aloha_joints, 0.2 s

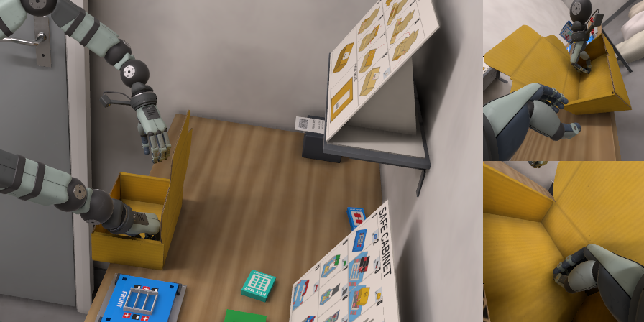R joints 109 7 35 73 3 -4 -32, 638 10 795, 3 25 -97, 87 48 15, 0, tips 12 34 102, 18 41 105, 4 39 103, -10 40 100. L joints 133 18 -7 84 -40 -21 -47, 598 211 893, 12 -14 -98, -62 76 -18, 40, tips 12 -13 104, 17 -65 105, 3 -65 105, -10 -66 102. Torso joints 614. Base. Camera 905 -1167 1812, -5 84 -54, 99 13 10
[2.315, 0.320, -0.128, 1.469, -0.703, -0.363, -0.820, 0.50, 0.012, -0.013, 0.104, 0.017, -0.065, 0.105, 0.003, -0.065, 0.105, -0.010, -0.066, 0.102, 1.905, 0.114, 0.607, 1.274, 0.047, -0.062, -0.553, 0.00, 0.012, 0.034, 0.102, 0.018, 0.041, 0.105, 0.004, 0.039, 0.103, -0.010, 0.040, 0.100, 0.614, 0.000, 0.000, 0.000]

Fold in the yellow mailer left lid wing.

[2.329, 0.335, -0.117, 1.480, -0.642, -0.347, -0.695, 0.50, 0.012, -0.013, 0.104, 0.017, -0.066, 0.105, 0.003, -0.066, 0.105, -0.010, -0.066, 0.102, 1.886, 0.114, 0.605, 1.267, 0.044, -0.068, -0.553, 0.00, 0.013, 0.036, 0.102, 0.018, 0.040, 0.104, 0.003, 0.040, 0.105, -0.011, 0.043, 0.102, 0.614, 0.000, 0.000, 0.000]
